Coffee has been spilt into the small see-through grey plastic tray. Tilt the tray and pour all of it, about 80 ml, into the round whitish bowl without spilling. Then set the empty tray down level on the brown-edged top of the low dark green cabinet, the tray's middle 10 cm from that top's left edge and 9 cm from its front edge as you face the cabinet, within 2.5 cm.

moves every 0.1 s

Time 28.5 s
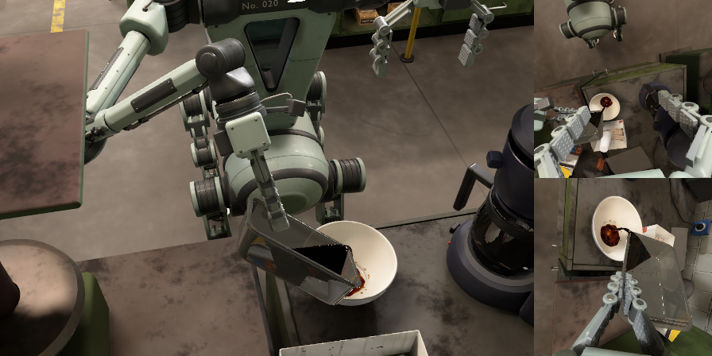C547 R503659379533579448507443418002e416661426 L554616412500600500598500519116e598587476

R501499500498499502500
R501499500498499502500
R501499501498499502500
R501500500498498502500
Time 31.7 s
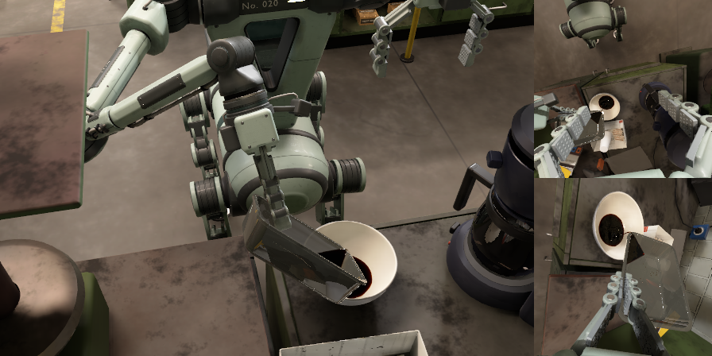C547 R503659379528578444515439422002e417659425 L554616412500600500598500519116e598587476

hold
hold
hold
hold
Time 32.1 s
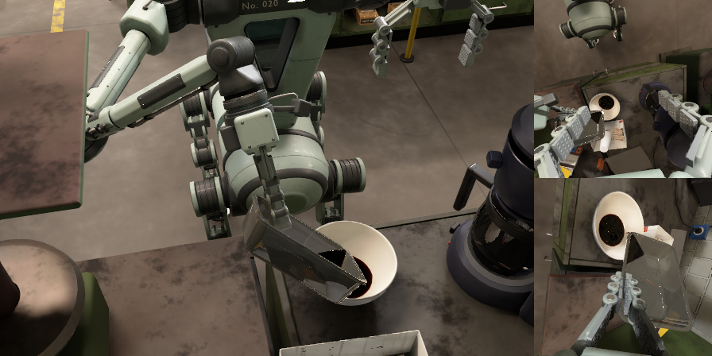C547 R503659379528578444515439422002e417659425 L554616412500600500598500519116e598587476

hold
hold
hold
hold
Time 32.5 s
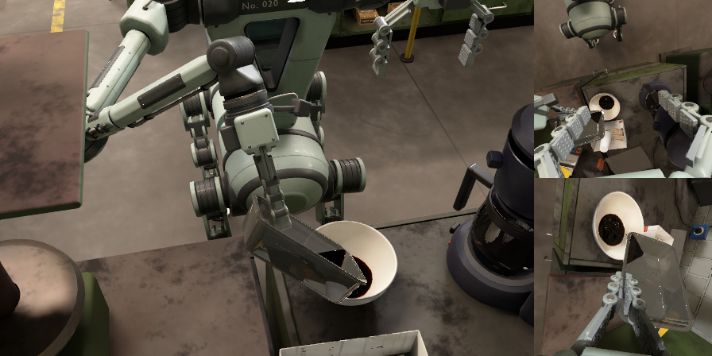C547 R503659379528578444515439422002e417659425 L554616412500600500598500519116e598587476

hold
hold
hold
hold
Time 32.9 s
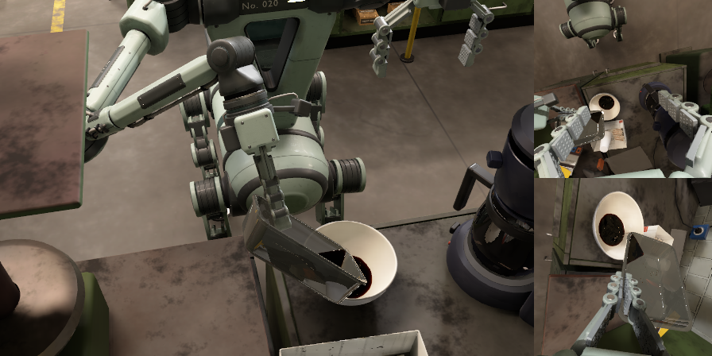C547 R503659379528578444515439422002e417659425 L554616412500600500598500519116e598587476

hold
hold
hold
hold
